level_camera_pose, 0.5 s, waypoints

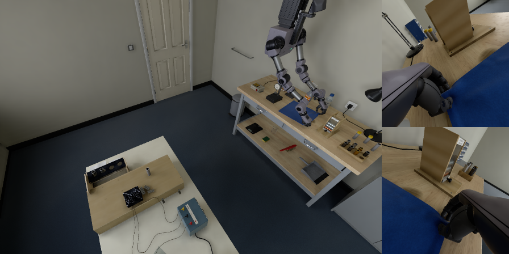R 1161 1277 1313, 14 98 16, 67 3 -74, 16, tips 16 33 122, 22 65 124, 5 64 123, -11 40 62, -27 38 56. L 1386 1279 1486, -11 99 -2, -54 -4 84, 18, tips 16 -33 122, 22 -65 124, 5 -65 123, -11 -40 62, -27 -38 56. Base. Camera 2192, -1 71 71, 100 1 0
R790819578514598516567503426016t500500500i500500500m500500500r500500500l500500500 L846820622489599498446496584018t500500500i500500500m500500500r500500500l500500500 B500500500

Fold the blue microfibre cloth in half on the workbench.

R789820580513598517567503426003t500508498i500493499m500494499r500501496l500501497 L845820623489599498447496585000t500492499i500507500m500507500r500499496l500499497
